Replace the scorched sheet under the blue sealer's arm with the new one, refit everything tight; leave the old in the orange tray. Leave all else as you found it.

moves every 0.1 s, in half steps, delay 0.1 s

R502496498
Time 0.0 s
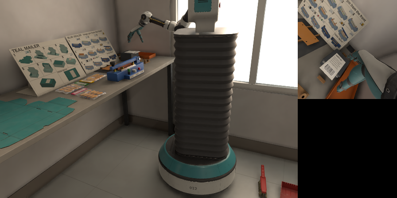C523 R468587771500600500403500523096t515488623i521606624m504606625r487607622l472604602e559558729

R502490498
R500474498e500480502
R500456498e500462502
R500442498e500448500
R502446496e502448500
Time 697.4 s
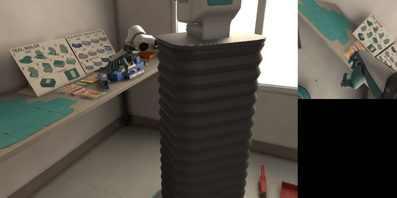C523 R458591541500600500404500526021t516521606i517572608m507543574r490540566l479539560e558557555

hold
hold
hold
hold
R500520496
R500546498
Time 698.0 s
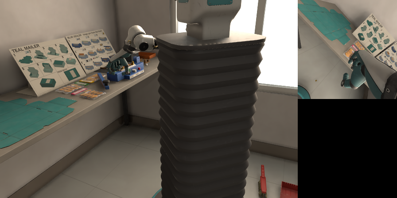C523 R458591541500600500404500526021t516521606i517572608m507543574r490540566l479539560e559557555

R500576498
R500594498
R502608498
R502614498
R500614498
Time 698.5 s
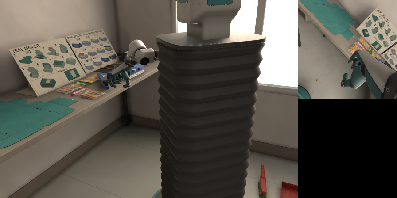C523 R459613541500600500404501526021t516521606i517572608m507543574r490540566l479539560e561558549

R500610496
R500594498
R502576498
R502552498
R500534496
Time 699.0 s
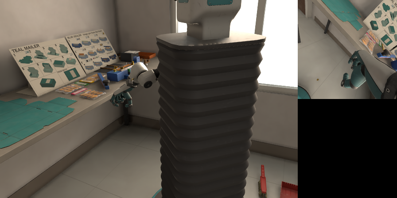C523 R459638541500600500404500526021t516521606i517572608m507543574r490540566l479539560e557561544

R498516498
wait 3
R500498498
hold
R500498500
hold
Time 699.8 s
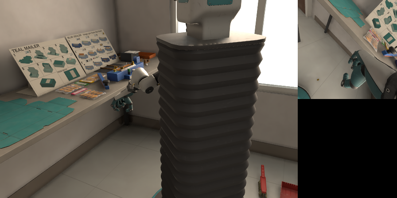C523 R459641541500600500404500526021t516521606i517572608m507543574r490540566l479539560e556561544

hold
hold
hold
R500504498
R500510498e500512500
R498518498e500522500
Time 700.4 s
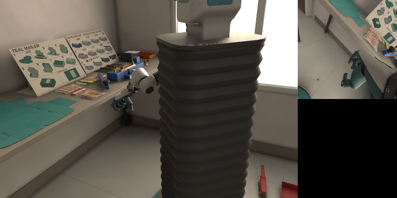C523 R459642541500600500404500526021t516521606i517572608m507543574r490540566l479539560e556562544

R498526498e500532502
R498530498e500536502
R500536498e500540502
R500544498e498544500
R500550498e496546500
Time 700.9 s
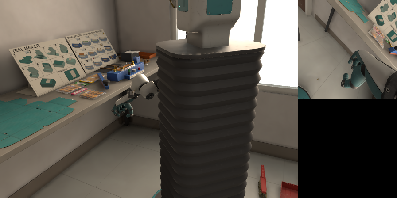C523 R459652541500600500404500526021t516521606i517572608m507543574r490540566l479539560e556571544

R498550498e496546500
R500546498e498546500
R500544498e498546502
R500544500e500546502
R500542500e498546502
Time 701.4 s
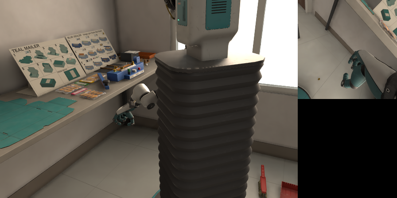C523 R460665541500600500404500526021t516521606i517572608m507543574r490540566l479539560e555582543

R498542498e498544502
R500544498e498544500
R500542498502500498500e498544500
R500542500e498544502
R500542498e498544502
